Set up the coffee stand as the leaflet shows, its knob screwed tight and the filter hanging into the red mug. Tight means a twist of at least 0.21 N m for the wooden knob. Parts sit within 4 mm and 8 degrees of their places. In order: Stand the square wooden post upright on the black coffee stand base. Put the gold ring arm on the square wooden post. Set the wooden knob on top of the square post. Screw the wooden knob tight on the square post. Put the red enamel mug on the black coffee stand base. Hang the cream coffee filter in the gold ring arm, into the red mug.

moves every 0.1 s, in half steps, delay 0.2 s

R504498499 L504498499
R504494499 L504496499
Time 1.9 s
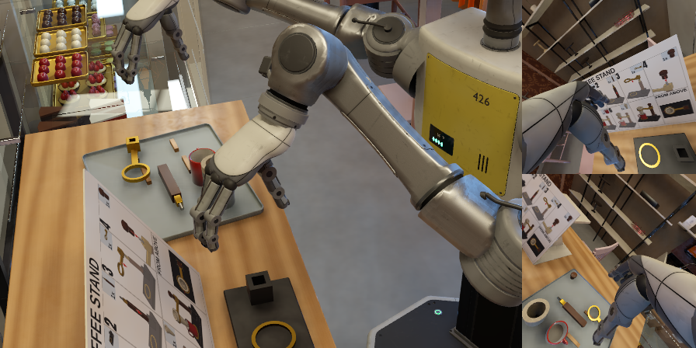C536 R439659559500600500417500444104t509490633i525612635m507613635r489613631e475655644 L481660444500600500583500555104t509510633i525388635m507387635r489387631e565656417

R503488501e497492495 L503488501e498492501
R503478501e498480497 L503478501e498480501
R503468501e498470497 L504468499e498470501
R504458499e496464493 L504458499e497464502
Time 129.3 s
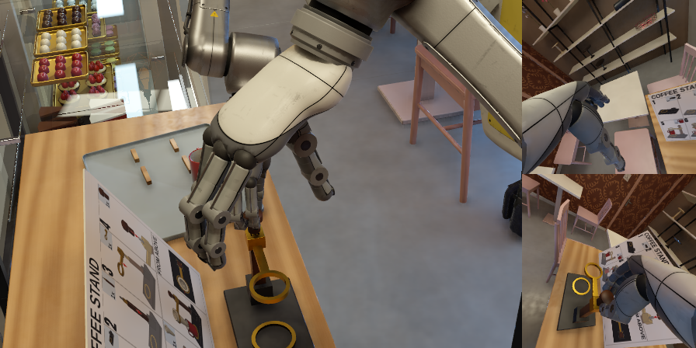C536 R483680471500600500473500404023t515531633i525569635m507570634r489544569e485583568 L491603375500600500583500556104t509510633i525388635m507387635r489387631e575600347

Rt501515496m500492497r500500497
Rt500508498i500496499m500496499r500500499
Rt500500499i500501500m500501500r500500502
Rt500499500
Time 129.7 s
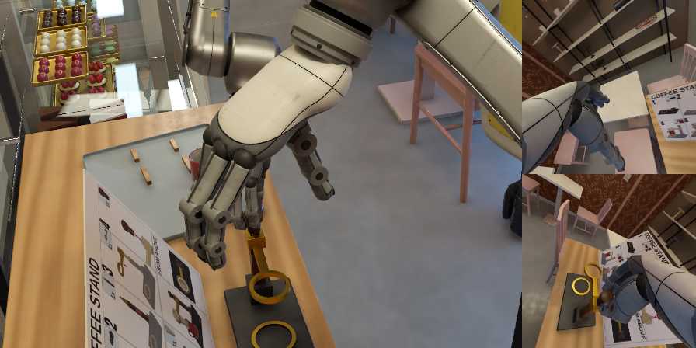C536 R483680471500600500473500404022t515531634i526569635m507570635r489544565e485583568 L491603375500600500583500556104t509510633i525388635m507387635r489387631e575600347

Ri500502500m500501500
Rt500499500m500501500
Ri500502500m500502500
Rt500497500i500503500m500504500
hold
Ri500502500r500500501
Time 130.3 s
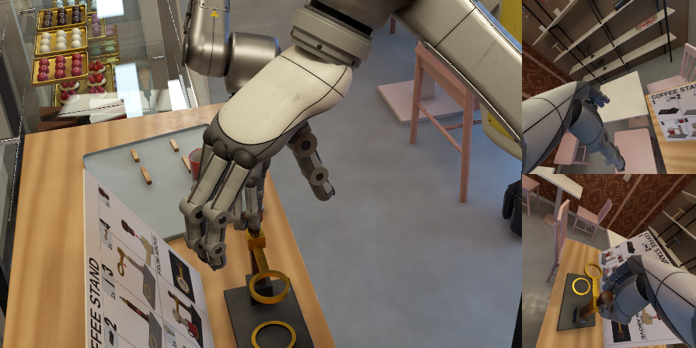C536 R483680471500600500473500404028t515528634i526572635m507572635r489544567e485583568 L491603374500600500583500556104t509510633i525388635m507387635r489387631e575600347

Ri500502500m500502500r500500502
Rt500499500i500502500r500500503
Ri500502500
Rr500500502
hold
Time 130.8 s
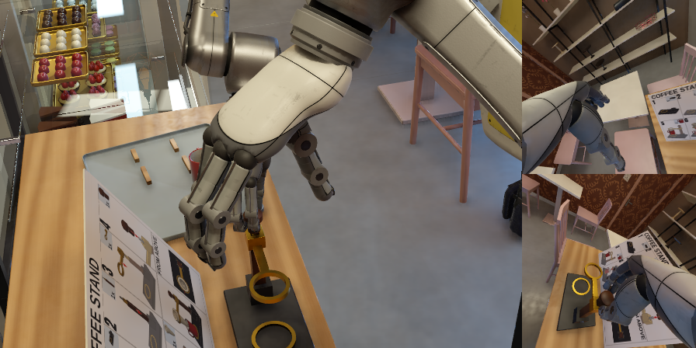C536 R483680471500600500473500404034t515526634i526575635m507576635r489544569e485583568 L491603374500600500583500556104t509510633i525388635m507387635r489387631e575600347

Rt500503500i500497500m500497500
Rt501504500i500496500m500496500
Ri500496500m500496500
Rt500503500i500496500m500496500
Rt500500501i500496500m500496500
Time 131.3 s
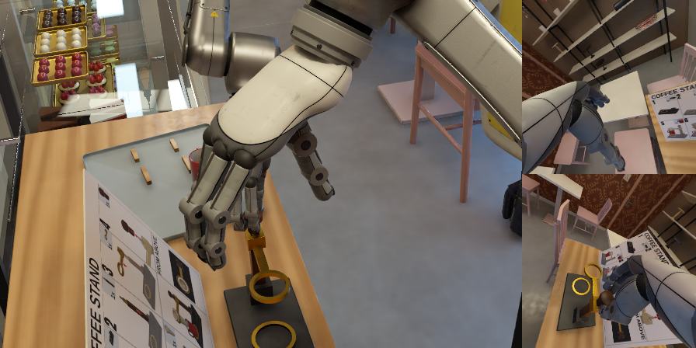C536 R483680471500600500473500404028t515529634i526573635m507573635r489544571e485583568 L491603375500600500583500556104t509510633i525388635m507387635r489387631e575600347

Rt500504499i500499499m500499499
Rt501513497i499496499m500496498r500500497
Rt501516495i499495498m500495497
Rt501514496r500500497
Rt501515496i499492498m499492498r500500497
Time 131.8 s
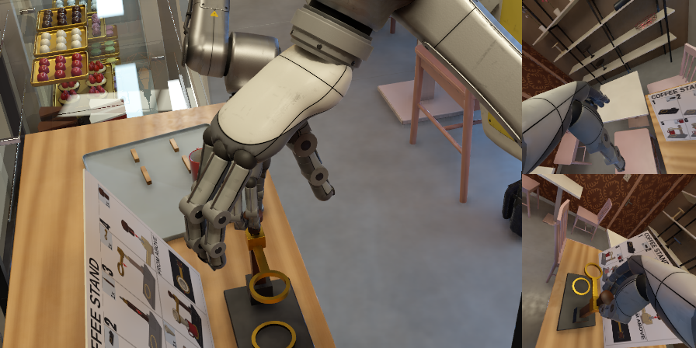C536 R483680471500600500473500404023t515531634i525570635m507571634r489544570e485583568 L491603375500600500583500556104t509510633i525388635m507387635r489387631e575600347

Rt501515496r500500497
Rt501516496r500500497
Rt501517495i499492498r500501497
Rt500509498i499496499m500496499r500500499
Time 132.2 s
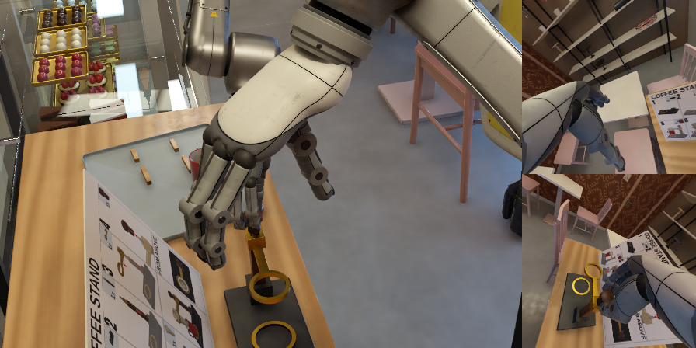C536 R483680471500600500473500404022t515531634i525569635m506569635r489544566e485583568 L491603375500600500583500556104t509510633i525388635m507387635r489387631e575600347

Rt500500499i500501500m501500500r500500502
Rt500499500m500501500
Ri500501500
Rt500500499i500501500m500501500
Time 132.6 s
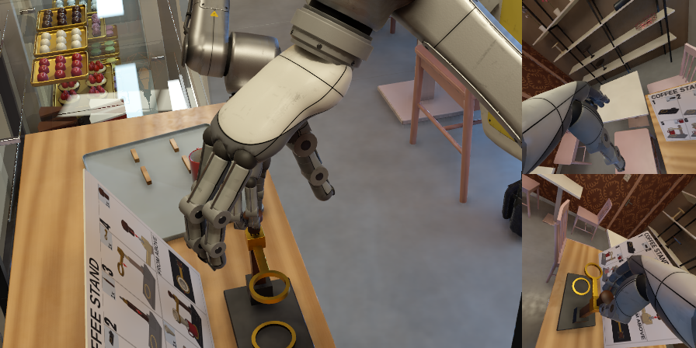C536 R483680471500600500473500404024t515530634i525570635m507570635r489544565e485583568 L491603375500600500583500556104t509510633i525388635m507387635r489387631e575600347

Rt500499500i500502500m500502500
Rt500497500i500504500m500505500
Ri500503500m500504500
Ri500503500r500500501
Rt500499500m500501500r500500503
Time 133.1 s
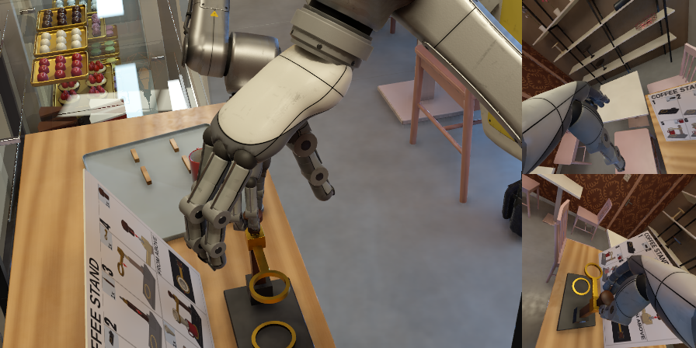C536 R483680471500600500473500404030t515527634i526573635m506574635r489544566e485583568 L491603374500600500583500556104t509510633i525388635m507387635r489387631e575600347

Rt500499500i500502500m500501500r500500504
hold
hold
Rr500500501
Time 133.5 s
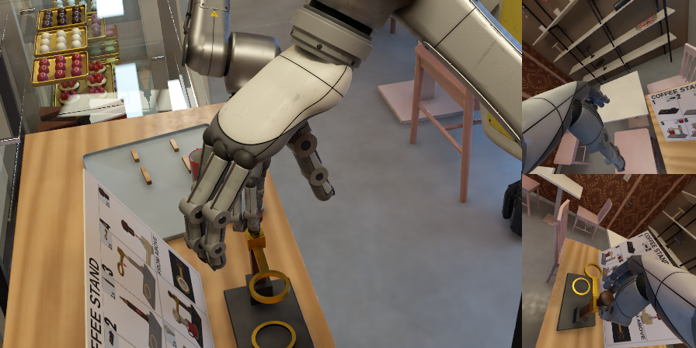C536 R483680471500600500473500404035t514526634i526576635m506576635r489544571e485583568 L491603375500600500583500556104t509510633i525388635m507387635r489387631e575600347

Rt500502500i500498500m500497500
Rt501504500i500497500m500496500
hold
Ri500497500m501496500
Rt500503501i500497501m501496501
Rt500498500i500497500m500497500
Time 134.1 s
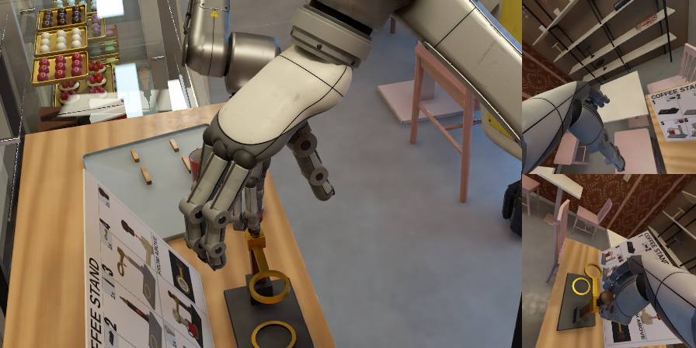C536 R483680471500600500473500404028t515529634i526573635m506572635r489544571e485583568 L491603375500600500583500556104t509510633i525388635m507387635r489387631e575600347

Rt500499500i500501500m500499500
Rt501508498i500498499m499497498r500500499
Rt501516496i499495498m500493497r500500497
Rt502521494i499491498m499491496
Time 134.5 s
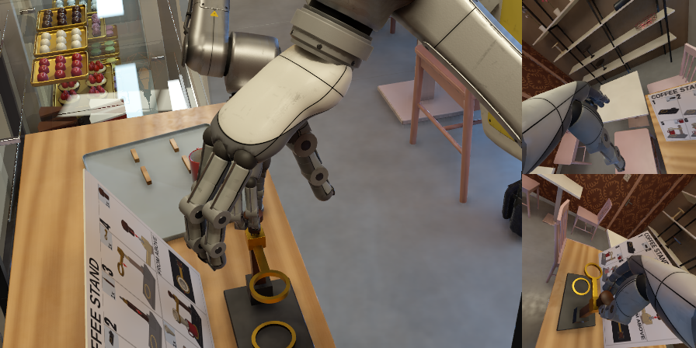C536 R483680471500600500473500404026t515529634i526571635m507570635r489544571e485583568 L491603374500600500583500556104t509510633i525388635m507387635r489387631e575600347

Rt501516496i499494499m500492497r500500497
Rt501514496r500500497
Rt501514496r500500497
Rt500514496r500500497
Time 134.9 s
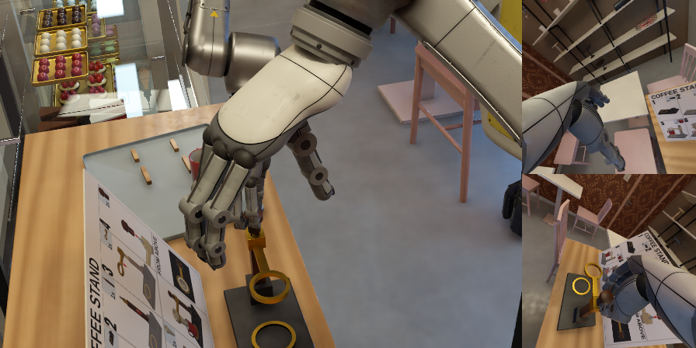C536 R483680471500600500473500404022t515531634i525569635m507569635r489544567e485583568 L491603375500600500583500556104t509510633i525388635m507387635r489387631e575600347

Rt500514496r500501497
Rt500507498i500497499m500496499r500500499
Rt500501500i500500501m500499500r500500502
Rt500499500i500501500m500501500
hold
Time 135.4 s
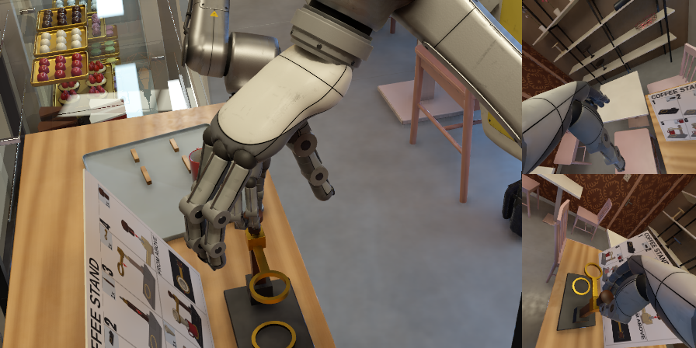C536 R483680471500600500473500404023t515530634i526569635m507569635r489544564e485583568 L491603375500600500583500556104t509510633i525388635m507387635r489387631e575600347

Rt500500499i500501500m500501500
Rt500499500i500502500m500502500
Rt499497500i500504500m500505500
Rt499496500m500504500
Rt500498500i500503500m500503500
Rt500499500i500502500m500502500r500499503
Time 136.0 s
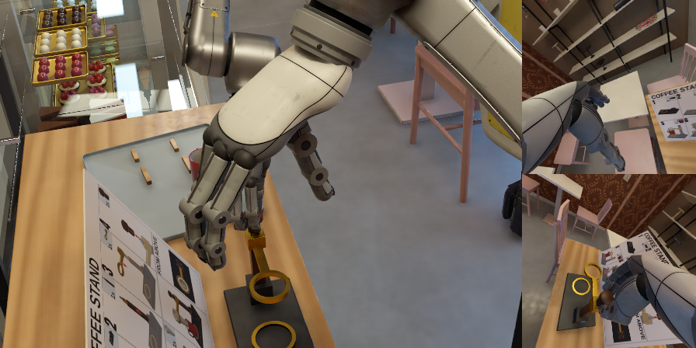C536 R483680471500600500473500404030t515527634i526573635m507574635r489544566e485583568 L491603374500600500583500556104t509510633i525388635m507387635r489387631e575600347

Ri500502500r500499504
hold
Rr500500502
Rr500500502
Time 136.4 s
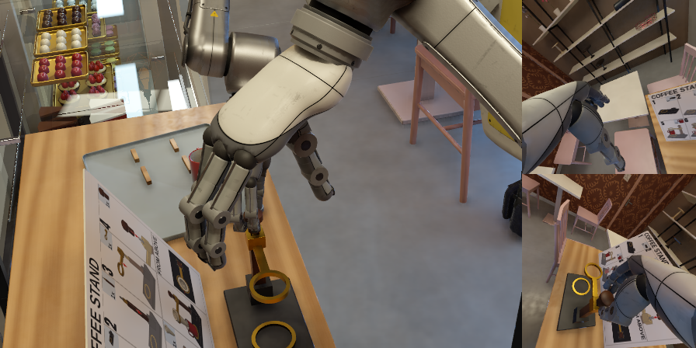C536 R483680471500600500473500404035t514525634i526576635m507576635r489543569e485583568 L491603374500600500583500556104t509510633i525388635m507387635r489387631e575600347

Rt500502500i500497500m500497500
Rt501504500i500496500m500495500
Ri500496500
Ri500496500m500495500
Rt500503500i500496500
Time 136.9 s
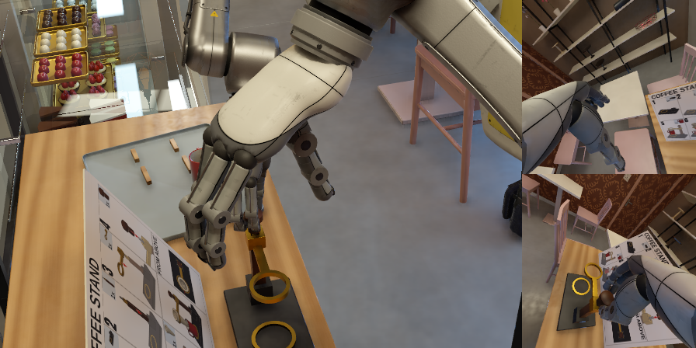C536 R483680471500600500473500404028t515528634i526573635m507572635r489543571e485583568 L491603374500600500583500556104t509510633i525388635m507387635r489387631e575600347

hold
Rt500502500i500499500
Rt500508498i499497499m500496498r500501498
Rt501515496i499494498m500493497r500500497
Rt501516496i499493498m499492497r500500497
Rt501517495i499492498m499491497r500500497
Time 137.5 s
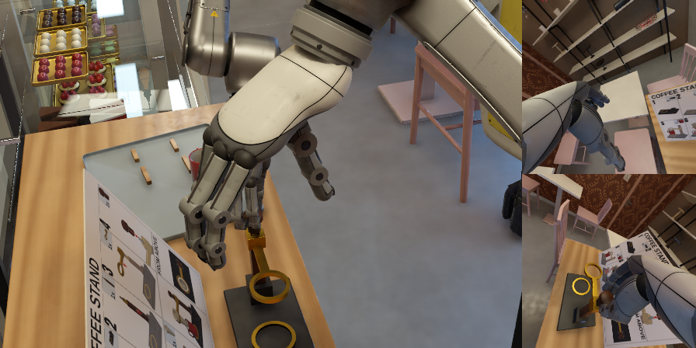C536 R483680471500600500473500404024t515530634i525569635m507570635r489544570e485583568 L491603374500600500583500556104t509510633i525388635m507387635r489387631e575600347

Rt501517495r500500497
Rt501517495i499492498m500491497r500500497
Rt501516496r500500497
Rt501515496i499493498m500492497r500501497
